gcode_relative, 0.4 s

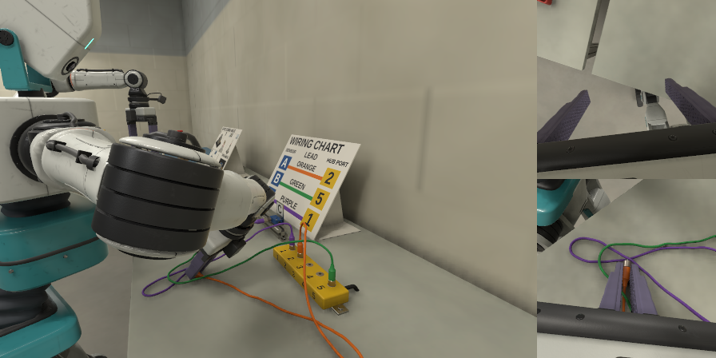R 248 -248 17, -9 65 -76, 99 14 0, 12. L 428 258 218, 0 0 -100, 0 -100 0, 128. Base. Camera -101 -761 363, 75 62 -23, 63 -77 -2

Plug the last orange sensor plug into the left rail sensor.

T1 G91 G1 X1.5 Y-8.3 Z0.9 A0.0 B0.0 C0.0 S0.0
